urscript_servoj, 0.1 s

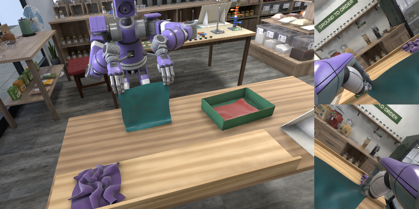R joints 85 14 -30 92 9 -79 30, 703 -104 226, 42 0 -91, 91 0 42, 0, tips 15 39 125, 20 51 126, 5 49 126, -13 47 121. L joints 124 35 -92 94 35 -63 74, 698 105 225, 42 0 -91, -91 -1 -42, 0, tips 14 -40 125, 20 -51 126, 4 -48 126, -13 -47 122. Torso joints 378. Base. Camera 1483 -80 658, -81 14 -57, 22 97 -7
servoj([1.4856, 0.2509, -0.5268, 1.6129, 0.1577, -1.3855, 0.5282]) # right
rq_move(255) # right
set_thumb([0.015, 0.039, 0.125]) # right
set_index([0.020, 0.051, 0.126]) # right
set_middle([0.005, 0.049, 0.126]) # right
set_ring([-0.013, 0.047, 0.121]) # right
servoj([2.1609, 0.6169, -1.6011, 1.6362, 0.6195, -1.0942, 1.2902]) # left
rq_move(255) # left
set_thumb([0.014, -0.040, 0.125]) # left
set_index([0.020, -0.051, 0.126]) # left
set_middle([0.004, -0.048, 0.126]) # left
set_ring([-0.013, -0.047, 0.122]) # left
set_torso([0.378])
set_base([0.000, 0.000, 0.0000])

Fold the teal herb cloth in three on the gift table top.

servoj([1.5335, 0.2290, -0.5273, 1.5166, 0.1480, -1.3153, 0.5106]) # right
set_thumb([0.017, 0.059, 0.118]) # right
set_index([0.020, 0.038, 0.121]) # right
set_middle([0.005, 0.042, 0.123]) # right
set_ring([-0.013, 0.047, 0.122]) # right
servoj([2.1623, 0.5834, -1.5898, 1.5484, 0.6026, -1.0458, 1.2605]) # left
set_thumb([0.017, -0.059, 0.117]) # left
set_index([0.020, -0.038, 0.120]) # left
set_middle([0.005, -0.042, 0.122]) # left
set_ring([-0.013, -0.048, 0.122]) # left
